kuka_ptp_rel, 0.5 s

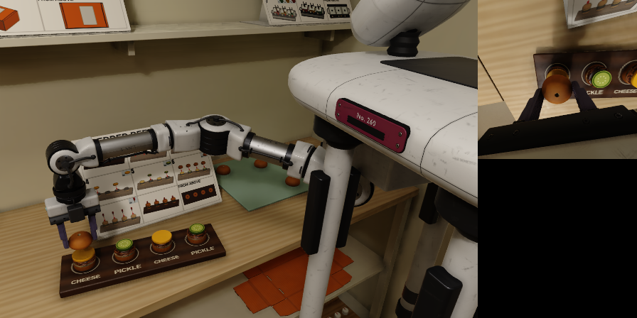R joints -44 100 -98 57 -77 88 -92, 442 633 105, -1 1 -100, 22 -98 -1, 55. Torso joints 649. Base. Camera -354 518 673, 84 -32 -43, -35 -94 2

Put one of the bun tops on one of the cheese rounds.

PTP_REL {A1 0.39, A2 -1.84, A3 -0.96, A4 0.94, A5 -1.07, A6 -2.00, A7 0.41}
GRIP(50.6)
